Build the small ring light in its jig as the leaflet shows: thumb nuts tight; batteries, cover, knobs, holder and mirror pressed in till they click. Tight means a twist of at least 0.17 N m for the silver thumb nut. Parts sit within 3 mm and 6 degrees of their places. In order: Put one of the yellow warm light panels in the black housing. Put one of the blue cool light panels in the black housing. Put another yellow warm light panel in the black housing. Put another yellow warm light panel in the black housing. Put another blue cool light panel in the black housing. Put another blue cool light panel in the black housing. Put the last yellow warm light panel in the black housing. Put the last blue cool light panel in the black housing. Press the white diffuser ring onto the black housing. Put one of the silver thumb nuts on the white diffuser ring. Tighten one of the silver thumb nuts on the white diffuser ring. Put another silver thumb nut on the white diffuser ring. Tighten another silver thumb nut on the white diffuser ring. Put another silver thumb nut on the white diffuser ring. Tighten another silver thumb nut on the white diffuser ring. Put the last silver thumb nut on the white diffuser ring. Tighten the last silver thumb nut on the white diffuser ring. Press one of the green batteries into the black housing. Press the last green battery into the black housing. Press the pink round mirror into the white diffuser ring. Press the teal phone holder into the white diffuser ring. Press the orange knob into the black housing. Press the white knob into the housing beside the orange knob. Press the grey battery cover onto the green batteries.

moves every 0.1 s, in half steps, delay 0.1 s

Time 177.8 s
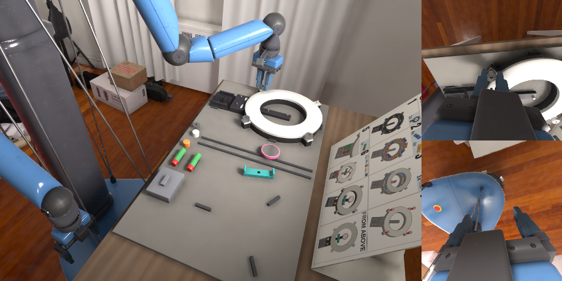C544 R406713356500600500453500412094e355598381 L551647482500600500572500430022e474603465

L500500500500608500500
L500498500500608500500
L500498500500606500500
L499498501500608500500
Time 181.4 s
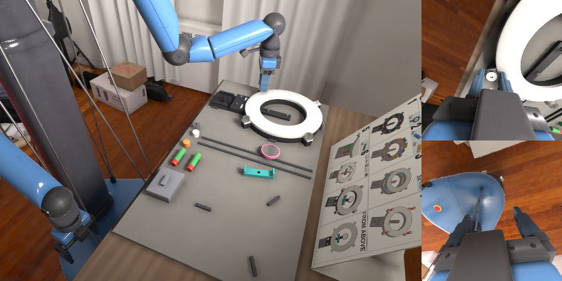C544 R406713356500600500453500412094e355598381 L551647482500600500504500400033e474603465

L500500500500392500500
L500500500500392500500
L500498500500394500500
L500498500500394500500
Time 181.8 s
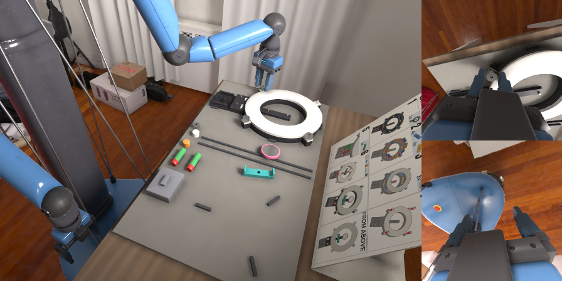C544 R406713356500600500453500412094e355598381 L551647482500600500569500428033e474603465

L500500500500392500500
L499500501500392500500
L499500501500392500500
L500500500500392500500
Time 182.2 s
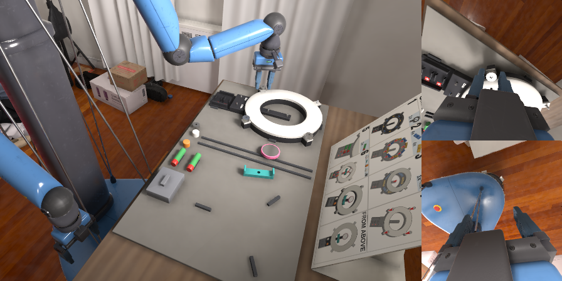C544 R406713356500600500453500412094e355598381 L551647482499600500599501511033e475603465

L500500500501392499500
L500498500501392499500
L499498499500394500467
L499498499500394500500
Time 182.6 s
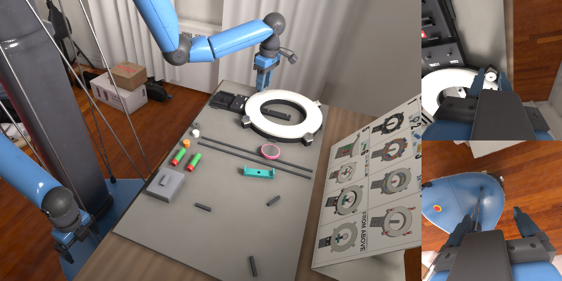C544 R406713356500600500453500412094e355598381 L551647482500600500567500574033e474603465

L500500500500400500500
L500500500500438500500
L500500500500478500500
hold
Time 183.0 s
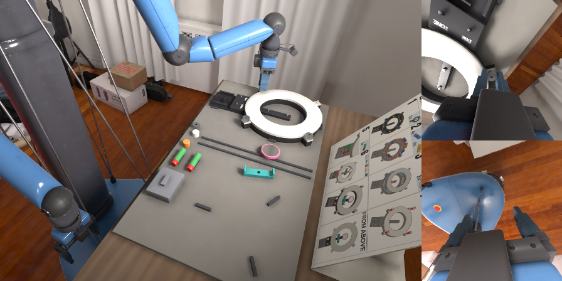C544 R406713356500600500453500412094e355598381 L551647482500600500506500600022e474603465

hold
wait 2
L501500501500546500500
L501500501500592500500
L501500501500608500500
